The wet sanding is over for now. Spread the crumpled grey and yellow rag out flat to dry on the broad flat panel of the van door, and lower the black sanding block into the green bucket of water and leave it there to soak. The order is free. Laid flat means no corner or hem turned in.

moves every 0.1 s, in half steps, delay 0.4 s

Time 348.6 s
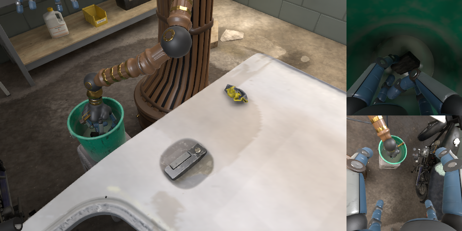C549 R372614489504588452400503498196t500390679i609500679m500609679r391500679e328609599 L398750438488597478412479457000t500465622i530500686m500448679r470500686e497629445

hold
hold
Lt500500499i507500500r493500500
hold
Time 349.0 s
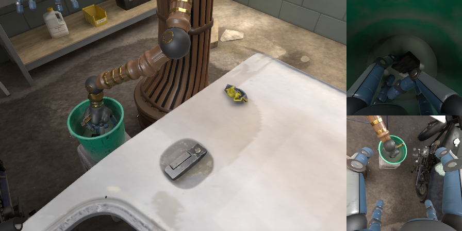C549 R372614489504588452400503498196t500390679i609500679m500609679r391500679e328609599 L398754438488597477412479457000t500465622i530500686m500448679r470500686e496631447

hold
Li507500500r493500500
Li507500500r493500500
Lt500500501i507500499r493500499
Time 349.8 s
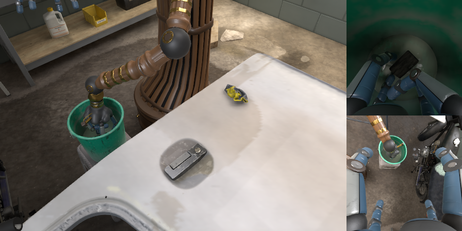C549 R372614489504588452400503498196t500390679i609500679m500609679r391500679e328609599 L398753438488597477412479457000t500465622i541500686m500448679r460500686e496631447

Li505500499r494500499
Li503500498r497500498
Li500500498r500500498
L500492500i498500498r502500498
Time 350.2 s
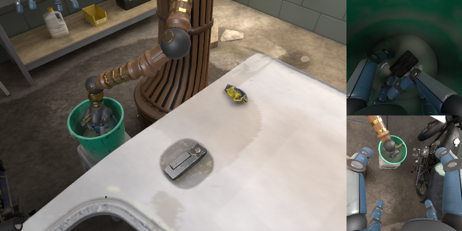C549 R372614489504588452400503498196t500390679i609500679m500609679r391500679e328609599 L398753438488597477412479457000t500465622i548500685m500448679r453500685e496631447

L500476500i496500498r504500498
L500456500i496500498r504500498
L501434502i496500498r504500498
L502414499i497500498r503500498
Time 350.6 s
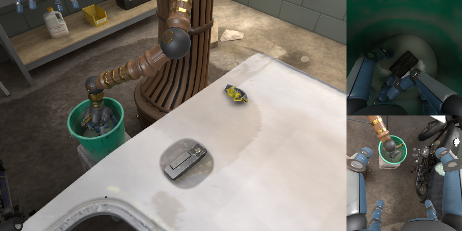C549 R372614489504588452400503498196t500390679i609500679m500609679r391500679e328609599 L398753438488597477412479457000t500465622i551500682m500448679r450500682e496631447

L502398499
L501390502
L501388502
L501390502t500500499
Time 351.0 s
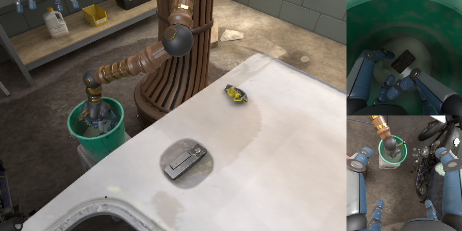C549 R372614489504588452400503498196t500390679i609500679m500609679r391500679e328609599 L398742438488597477412479457000t500465622i546500680m500448679r454500680e498627444

L498390501
L500398500
L500418500
L501446502
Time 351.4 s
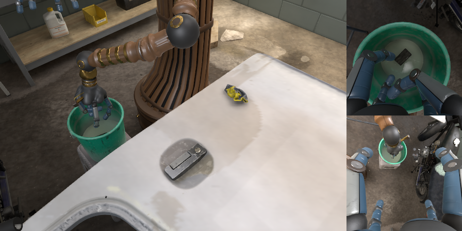C549 R372614489504588452400503498196t500390679i609500679m500609679r391500679e328609599 L398719438487596477412478457000t500465622i545500679m500448679r456500679e503615438

L499474503t500500501
hold
L501498502
hold
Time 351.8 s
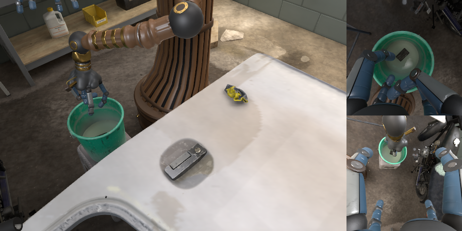C549 R372614489504588452400503498196t500390679i609500679m500609679r391500679e328609599 L398700438487597477412478457000t500465621i545500679m500448679r456500679e505603435

Lt500505509i498500500m500502500r501500500
L512490498t500543549i493500500m500507500r507500500
L525476494497498499500t500558555i488500500m500513500r512500500
L546458487494498496500i487500500m500513500r512500500
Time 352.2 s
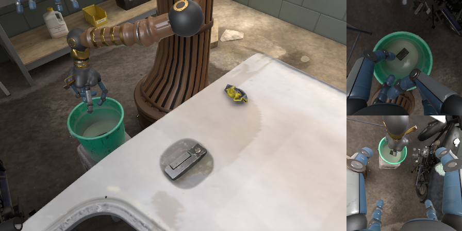C549 R372614489504588452400503498196t500390679i609500679m500609679r391500679e328609599 L398698438488597477412479457000t500465622i545500679m500448679r456500679e505601434

L563444480494496494500i487500500m500513500r513500500
L574434476492496494500i489500500m500513500r511500500
L578432475491496492500i494500499m500513499r506500499
L579432477493496492500t500499499i496500499m500505499r504500499
